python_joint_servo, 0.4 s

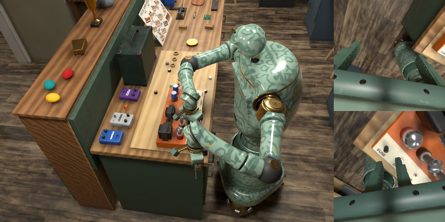R joints 99 -12 -81 78 129 -123 -91, 423 134 966, 0 0 -100, 69 -73 0, 24. L joints 112 74 -81 108 151 -137 87, 439 400 1043, 0 0 -100, 0 -100 0, 110. Torso joints 257. Base. Camera 530 1048 2079, 0 -68 -73, -99 8 -8
right.servo_j([1.736, -0.201, -1.406, 1.365, 2.247, -2.146, -1.596])
right.gripper.move(0.024)
left.servo_j([1.957, 1.295, -1.415, 1.882, 2.637, -2.395, 1.524])
left.gripper.move(0.110)
torso.move(0.257)
base.move(0.000, 0.000, 0.000)

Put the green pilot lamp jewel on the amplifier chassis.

right.servo_j([1.792, 0.135, -1.395, 1.674, 2.378, -2.173, -1.554])
right.gripper.move(0.042)
